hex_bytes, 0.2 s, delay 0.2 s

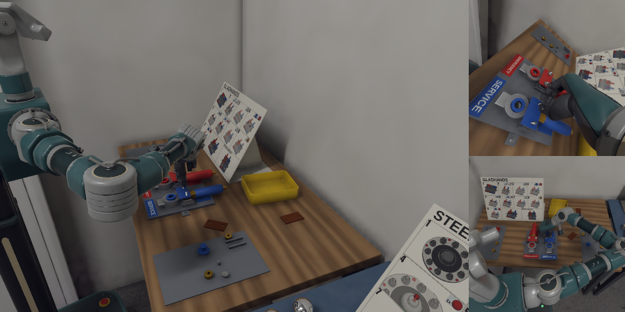R -176 576 937, 0 100 -1, -33 1 94, 8, tips 16 34 125, 24 57 126, 6 57 126, -10 41 59, -21 41 53. Base. Camera 1530, 0 46 89, 100 1 0

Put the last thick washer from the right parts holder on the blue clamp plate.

8067FF86078682E800FFF800800800800800800800800800800800800800800800800800800
